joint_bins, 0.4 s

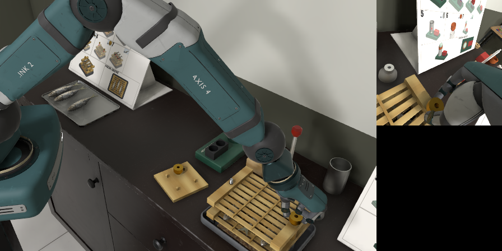R joints 15 41 98 10 19, 654 -136 963, -2 21 -98, 86 -50 -12, 13, tips 15 28 124, 15 66 125, 7 45 63. Torso joints 708. Base. Camera 343 -625 1597, 12 79 -60, 99 -15 1

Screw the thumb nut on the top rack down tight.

131 123 153 89 206 0 128 127 129 128 128 128 128 128 128 128 128 128 128
